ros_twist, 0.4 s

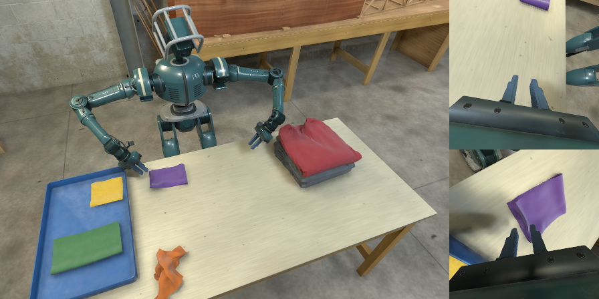R 387 -306 866, 16 51 -85, 24 81 53, 26. L 414 290 906, 0 -64 -76, -100 0 0, 26. Base. Camera 1403 -185 1938, -68 22 -70, 30 95 0

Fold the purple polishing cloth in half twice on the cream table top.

right_twist: {linear: {x: -0.005, y: 0.001, z: -0.027}, angular: {x: 0.31, y: -0.06, z: -0.14}}
right_gripper: {position: 0.026}
left_twist: {linear: {x: 0.000, y: 0.000, z: 0.000}, angular: {x: 0.00, y: 0.00, z: 0.00}}
left_gripper: {position: 0.026}
cmd_vel: {linear: {x: 0.000, y: 0.000}, angular: {z: 0.000}}
